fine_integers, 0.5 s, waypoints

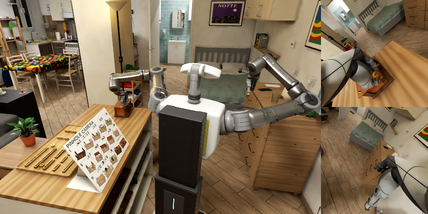R 546 -238 327, 0 0 -100, 100 0 0, 104, tips 9 -10 133, 25 112 135, 7 113 135, -11 113 131. L 351 672 117, 0 0 -100, -99 -16 0, 20, tips 16 -32 134, 26 -68 136, 6 -68 136, -11 -47 60. Base. Camera -877 -262 808, 81 40 -42, 44 -90 0
54612,-23784,32697,-22202,-22211,30,10370,876,-995,13308,2490,11224,13492,653,11268,13535,-1139,11307,13135,35126,67182,11699,-23930,20294,-29,1967,1555,-3231,13413,2587,-6828,13553,642,-6810,13574,-1071,-4668,6048,0,0,0

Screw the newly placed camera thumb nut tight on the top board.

54615,-23797,32688,-22202,-22211,44,10370,877,-993,13308,2491,11221,13493,655,11266,13535,-1140,11305,13136,35167,67020,11718,-29499,10898,-103,2666,1545,-2867,13407,2580,-7171,13550,642,-7164,13507,-1070,-4676,6050,4,-6,0
